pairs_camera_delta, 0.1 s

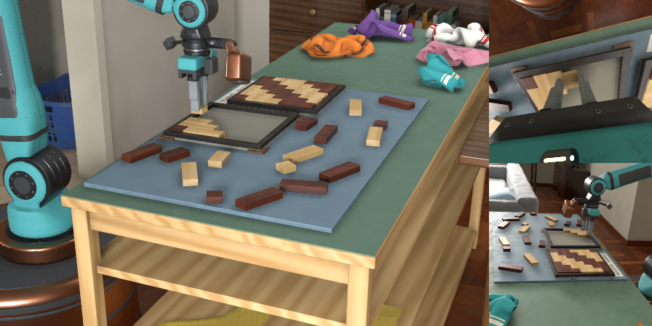R -106 -140 1808, 1 93 38, 40 -35 85, 29. Camera 612, -1 -93 -38

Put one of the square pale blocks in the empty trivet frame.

position x=+0 y=+4 z=+2 rotation rx=+0.0 ry=+0.4 rz=+0.2 grip=-10
